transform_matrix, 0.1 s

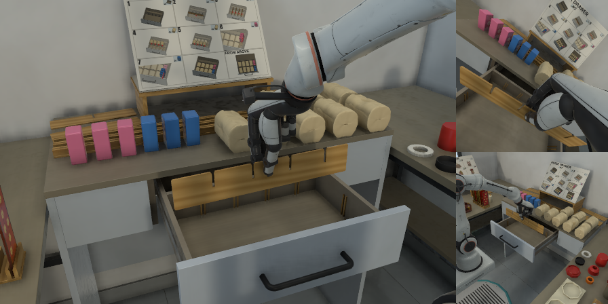R 581 18 188, 0 0 -100, 100 0 0, 0, tips 21 56 176, 33 75 179, 9 76 177, -14 60 80, -31 59 72. Base. Camera -82 334 583, 85 -29 -44, -33 -94 -1
matrix: 0.000 1.000 0.001 0.581 1.000 0.000 0.000 0.018 0.000 0.001 -1.000 0.188; gripper: 0.000; thumb: 0.021 0.056 0.176; index: 0.033 0.075 0.179; middle: 0.009 0.076 0.177; ring: -0.014 0.060 0.080; little: -0.031 0.059 0.072
base: 0.000 0.000 0.000

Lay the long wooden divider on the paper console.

matrix: -0.002 1.000 -0.003 0.581 1.000 0.002 0.000 0.024 0.000 -0.003 -1.000 0.206; thumb: 0.024 0.083 0.166; index: 0.030 0.060 0.173; middle: 0.008 0.064 0.171; ring: -0.015 0.060 0.080; little: -0.030 0.059 0.072
